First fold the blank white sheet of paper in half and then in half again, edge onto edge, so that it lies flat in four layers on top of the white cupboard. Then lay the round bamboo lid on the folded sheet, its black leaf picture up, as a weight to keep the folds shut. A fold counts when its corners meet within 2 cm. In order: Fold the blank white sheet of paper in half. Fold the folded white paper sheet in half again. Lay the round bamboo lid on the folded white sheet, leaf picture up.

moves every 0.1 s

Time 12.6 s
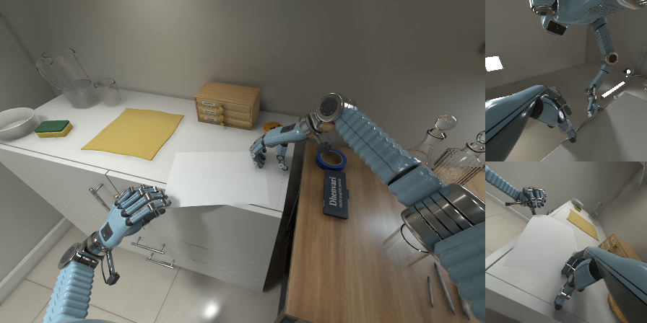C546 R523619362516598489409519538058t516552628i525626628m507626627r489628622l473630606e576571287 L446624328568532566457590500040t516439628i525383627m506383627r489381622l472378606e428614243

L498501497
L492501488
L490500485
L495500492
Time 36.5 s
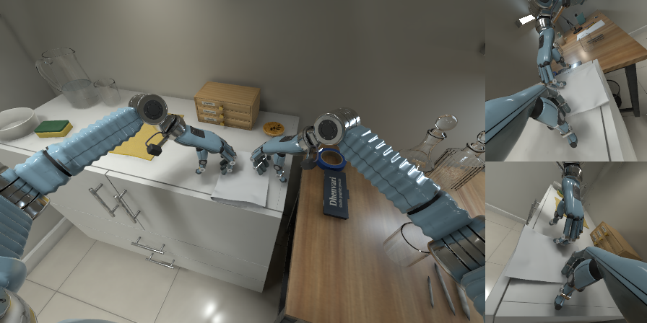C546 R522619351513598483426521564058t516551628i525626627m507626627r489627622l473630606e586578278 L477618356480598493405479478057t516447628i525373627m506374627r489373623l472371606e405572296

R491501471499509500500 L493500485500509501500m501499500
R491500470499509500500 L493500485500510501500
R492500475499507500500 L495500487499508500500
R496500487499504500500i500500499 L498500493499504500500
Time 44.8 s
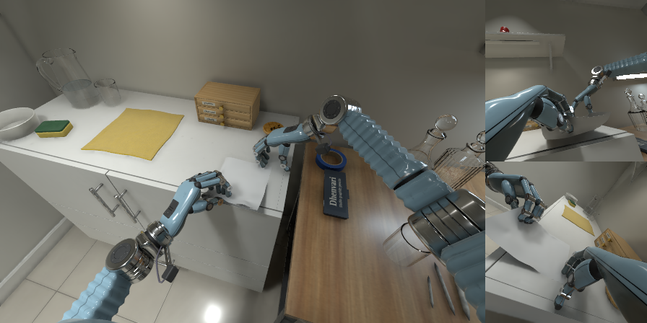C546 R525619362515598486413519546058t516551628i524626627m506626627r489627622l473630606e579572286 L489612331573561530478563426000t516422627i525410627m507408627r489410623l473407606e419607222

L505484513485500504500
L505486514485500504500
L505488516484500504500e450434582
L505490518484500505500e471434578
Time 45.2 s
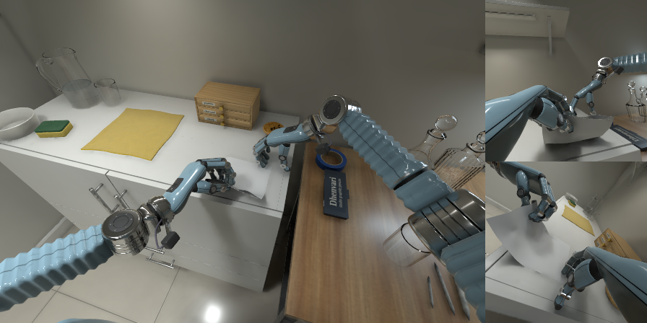C546 R525619362515598486413519546058t516551628i524626628m507626627r489627622l473630606e579572286 L491607336569571514475542413000t516422626i525409627m507408627r489410623l473407606e390582253

Ri501501500 L506492520483500506500
L506493521483500507500e498436565
L508495517486501505500e506441555
L505497513490501504500e510449542
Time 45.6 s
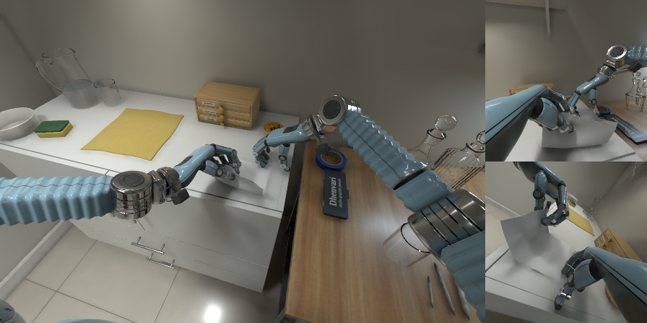C546 R525619362515598486413519546058t516551628i525626627m507627627r489627622l473630606e579572286 L493605343564577497472520406000t516422626i525409628m507408627r489410623l473407606e387556281

L503498512492501503500e512453534
L503498511492500503500e516456531
L502498511492500503500e517459526
Rm499504502 L503499510492500503500e518461524
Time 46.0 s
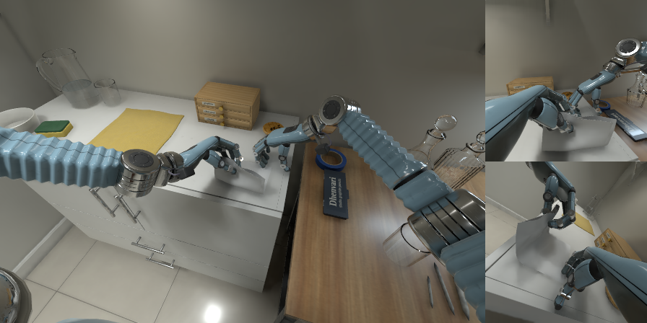C546 R525619362515598486413519546058t516551628i525626627m507627627r489627622l473630606e579572286 L494604347561578489472509404000t516422626i525409628m507408627r489410623l473407606e393538294

Ri500500501e499501500 L503500511492500503500e522461523
L504501511492500503500e523464521
L503500512491501503500e526464519
Ri500501501 L503502515488501505500e534459521
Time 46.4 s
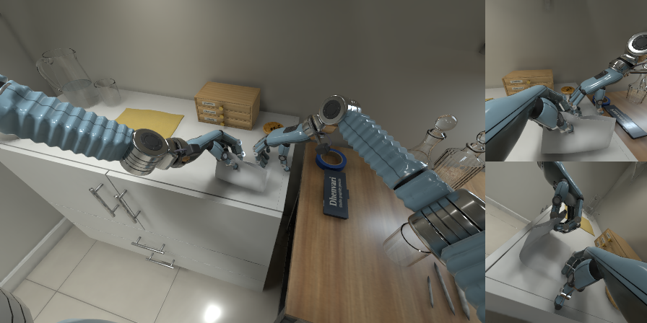C546 R525619362515598486413519546058t516551628i525626627m506626627r489627622l473630606e579572286 L495604352559578477472493404000t516422626i525409628m507408627r489410623l473407606e403522303

L505503520485500506500e543459523
L506505522484499507500e545465521
L505507522483500507500e541476518
L505508520483500506500
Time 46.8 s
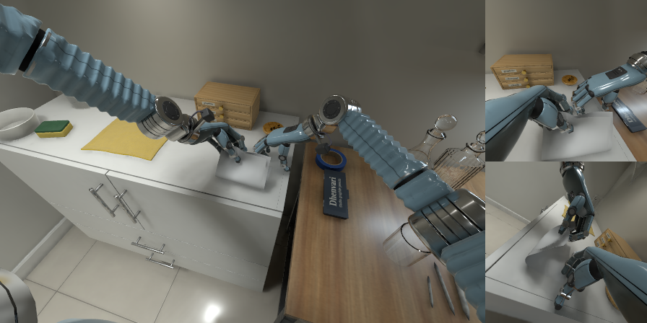C546 R525619362515598486413519546058t516551628i525626628m506627628r489627622l473630606e579572286 L497606360552574458473467409000t516422627i525409628m507408627r489410623l473407606e420509312

Rm500503501 L505509518483500506500
L505511516484500506500
L504513514484500506500
Ri501501500 L503514512483500506500e521517513
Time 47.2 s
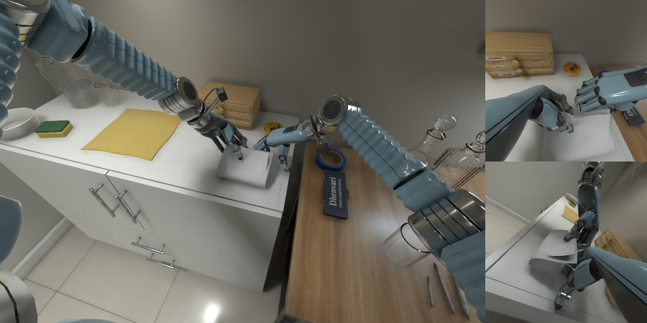C546 R525619362515598486413519546058t516551628i525626628m506627627r489627622l473630606e579572286 L498610365547566442476446419000t516422627i525409628m507408627r489410623l473407606e432510318

L503515510483500506500e518524513
L502516507484499506500e517526512
Rm500503501 L501516505485499505500
Ri500501500 L501511502490500503500
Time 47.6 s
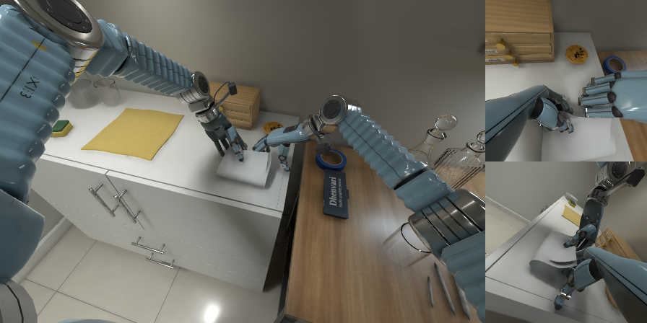C546 R525619362515598486413519546058t516551628i525626627m506626627r489627622l473630606e579572286 L499615367543553427482425436000t516422627i525409628m507408627r489410623l473407606e440521323

hold
L500502499
L500502499500500500500
hold
R504506499
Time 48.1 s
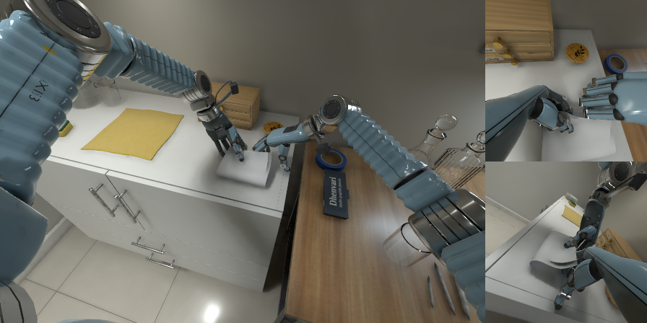C546 R525619362515598486413519546058t516551628i525626627m506627627r489627622l473630606e579572286 L499616368542551425483423438000t516422627i525409628m507408627r489411622l473407606e442522324

R519500500
R537493499
R541485490i500499500
R532480479m500498500
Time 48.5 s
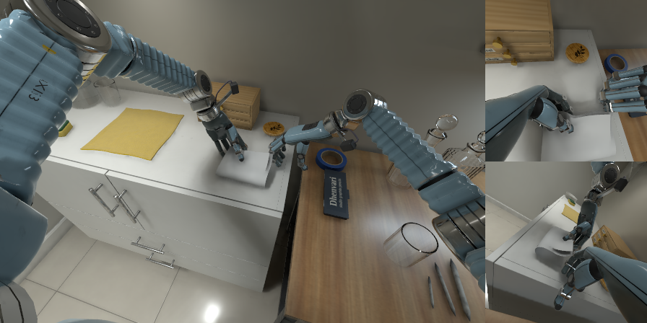C546 R539614359516598486413521546060t516551628i525627627m506629628r489627622l473630606e585570283 L499616367542551425483423438000t516422627i525409628m507408627r489412622l473407606e442522324

R513478468m500497499
R497477460
R489477457499500499500
R485478458
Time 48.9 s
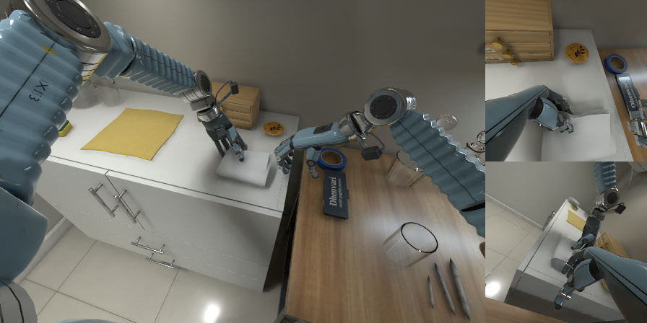C546 R539606345517598486414521546059t516551628i525626627m506627627r489627622l473630606e597572273 L499616367542551425483423438000t516422627i525409628m507408627r489412622l473407606e442522324

R475481470
R464486485
R456493500
R455501510
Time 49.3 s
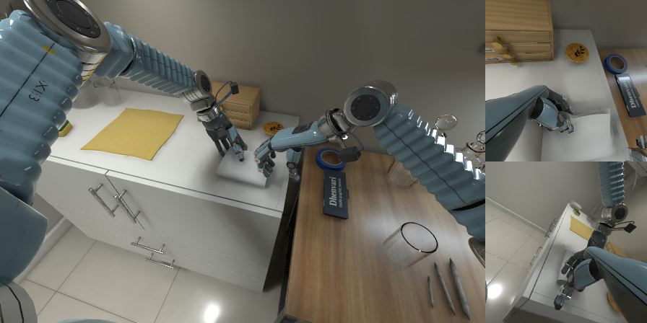C546 R522600338517597485414522546059t516551628i525626627m506627627r489627622l473630606e595572275 L499616367542551425483423438000t516422627i525409628m507408627r489411622l473407606e442522324

R467516518
R482531521
R493535515
R499530505
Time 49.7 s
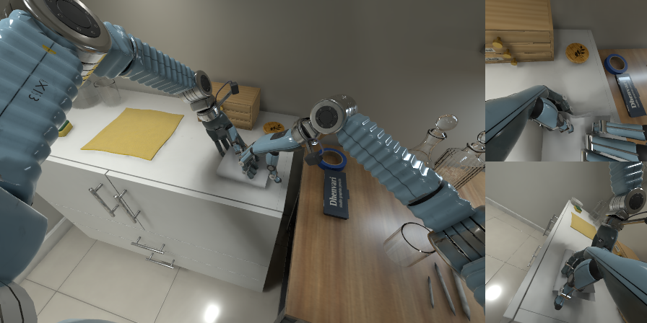C546 R515612344517597484414522545058t516551628i525626627m506626627r489627622l473630606e585575280 L499616367542551425483423438000t516422626i525409628m507408627r489412622l473407606e442522324

R501524500
R501521499
R500514499
R501508499
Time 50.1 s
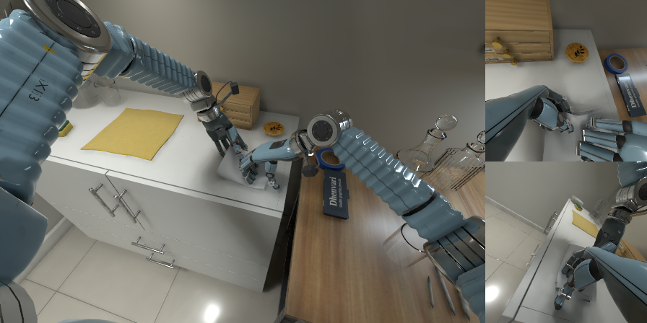C546 R515618345516598485414521546058t516551628i525627627m506627627r489627622l473630606e585579278 L499616367542551425483423438000t516422626i526409628m507408627r489412622l473407606e442522324

R501505498
Rr500499501
Ri500499501
R501504498
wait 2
R502505498m500499501
Rr499500499
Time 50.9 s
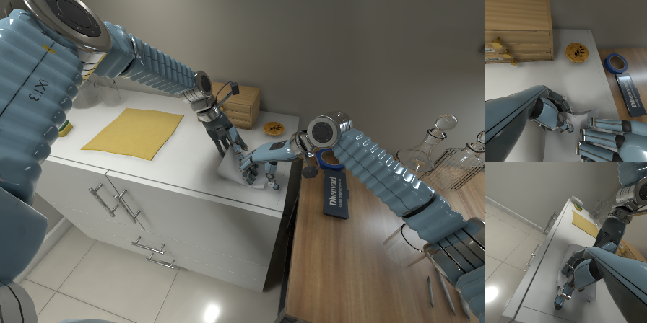C546 R515618345515598486414520546058t516551628i525627627m506626627r489627623l473630606e585579278 L499616367542552425483423438000t516422626i526409628m507408627r489412622l473407606e442522324

hold
hold
L499499500t501493498i498504498m499501500r499497500l500499500
L499497501t501495499i499500499m500498500r500495500l500496500e494503499
Ri501499501r500501500 L497495504t500503501i500486499m500487500r500484501l498483501
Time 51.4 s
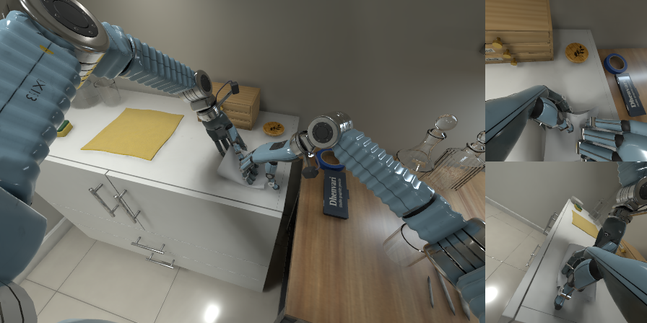C546 R515618345515598486414520546058t516551628i525627627m506626627r488626622l473630606e585579278 L499615367542551425483423439000t516421626i525406628m507406627r489409622l473404606e441522324

Rm501499500r501501500 L494492509t500502500i500492499m500492500r500489500l500491500
L492487515t500509502i500482499m500486500r500481500l500483499e495508501
L489483518t501516500i498482499m500486500r500484500l501488499e490511499
L479476515501501499500t501513500i499486499m500488500r500487500l500489499e482505496
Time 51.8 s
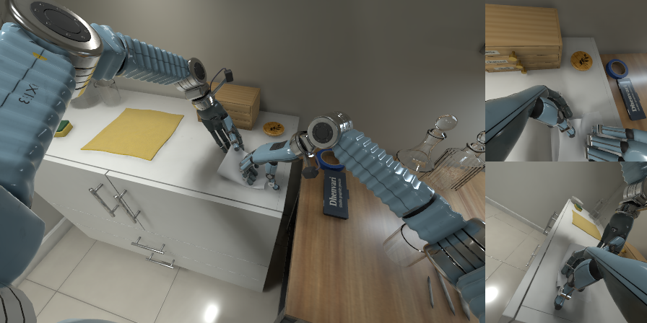C546 R515619345515598486414520546058t516551628i525626627m507626627r489627622l473630606e585579278 L496611373542551425483423438024t516430628i525388627m507391627r489389623l472386606e439525323

L473472509502504499500t500503501i500503500m499500500r500501500l500502500e476502493
Rm499501500 L480479501506511499500t499503498i501501500m500497500r500498500l500497500e476502492
Ri499500501 L490490495511518498500t499504499i500499500m500496500r500497500l500495500e480502493
L495497491512521497500t500500498e482500492
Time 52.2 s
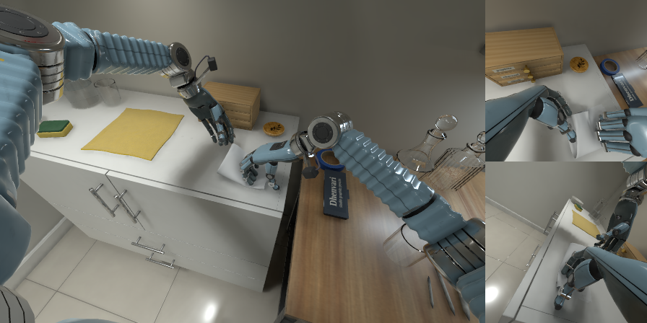C546 R515619345515598486414520546058t516551628i525626628m506626627r489627622l473630606e585579278 L487603374528559425469431434038t516439628i525384627m506384627r489384623l472380606e429526320

L496496491513521497500t500501499
R501504499 L496498490512521498500t500502499i500498500m500498500r500498500l500498500
L496497490512520498500t500504500i500497500m500497500r500497500l500498500
L496498490512520497500
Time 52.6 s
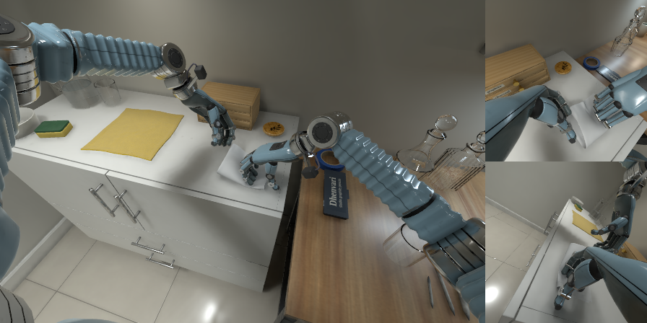C546 R515619345515598485413520546058t516551628i525626628m506626627r489627622l473630606e585579278 L484602370508573432446446436043t516440627i525381627m507381627r489381623l472378606e422525317

R502505499 L495497489512521497500t500503500i500497500m500497500r500497500l500498500
R502505499 L495498489512521497500
Ri500501500 L496498489513520498500t500503500i500498500m500498500r500497500l500497500e488498492
L495498489512520498500e488497492
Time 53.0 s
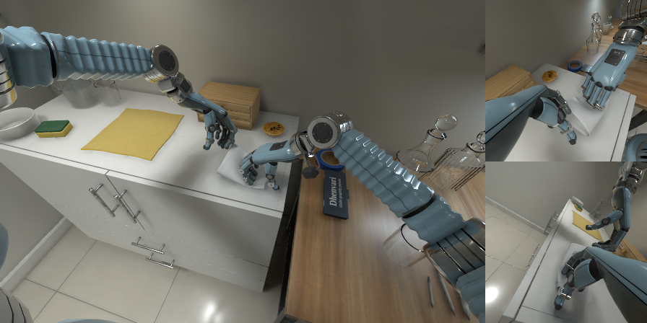C546 R515619345515598486413520546058t516551628i525626627m506626627r489627622l473630606e585579278 L481601366491585448426459447047t516443627i525379627m507379627r489378623l472375606e416525314

Rm500502501 L495497489512521497500t500503500i500498500m500498500r500498500l500497500
L494498488512521497500m500498500
L494499488512520498500t500503500i500497500m500497500r500498500l500498500
Ri501501501 L494499489512520498500
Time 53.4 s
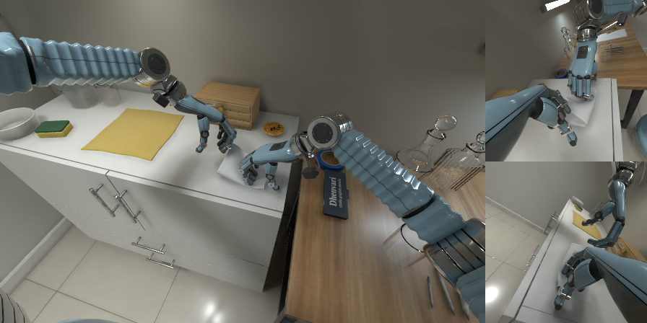C546 R515619345515598486413520546058t516551628i525626627m506626627r489627622l473630606e585579278 L478601361481593470411471466052t516445628i525376627m507376627r489376623l472372606e410525310

L494499489512521498500t500503500i500497500m500498500r500497500l500498500
L494499488512521498500
Rm500501501 L494502487511519498500t500502500m500498500
L498516486508514498500m500499500e494504495
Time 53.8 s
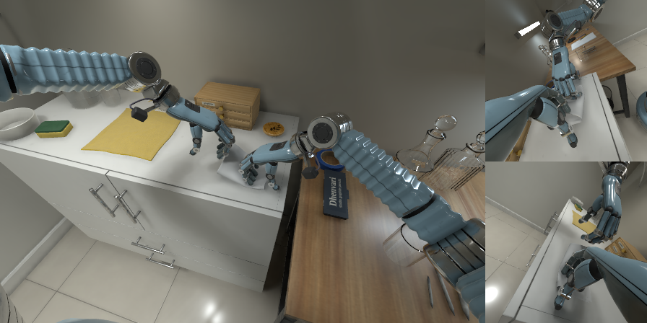C546 R515619345515598486413520546058t516551628i525626627m507626627r489627622l473630606e585579278 L475602357478597493403478489057t516447628i525374627m507374627r489373623l472371606e405526306

L503530485504508499500
L503532490502504500500
L501527496
Ri500502500 L501521499
